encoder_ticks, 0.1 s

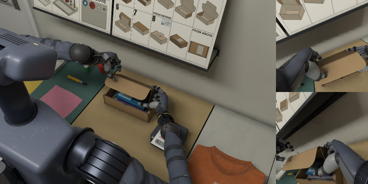R joints 16 39 -40 97 104 -7 7, 550 -79 128, 18 94 -29, 98 -14 16, 58, tips 15 -3 124, 15 97 125, 6 44 74, -10 40 66, -21 39 59. L joints 74 41 -84 117 40 -69 91, 537 65 204, 6 -31 -95, -100 -6 -4, 23, tips 15 -20 124, 15 -72 125, 6 -43 74, -10 -40 66, -21 -39 59. Torso joints 748. Base. Camera -189 -482 1135, 56 34 -76, 50 -87 -2
2227,2487,1589,3155,3227,1966,2132,58,15,-3,124,15,97,125,6,44,74,-10,40,66,-21,39,59,2893,2517,1087,3378,2499,1264,3085,23,15,-20,124,15,-72,125,6,-43,74,-10,-40,66,-21,-39,59,748,0,0,2048

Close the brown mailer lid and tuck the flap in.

2227,2488,1587,3155,3226,1967,2134,57,15,-2,124,14,93,125,6,44,74,-10,41,66,-21,39,59,2931,2423,1065,3322,2537,1179,3058,24,15,-20,124,15,-74,125,6,-44,74,-10,-40,65,-21,-39,59,749,0,0,2048
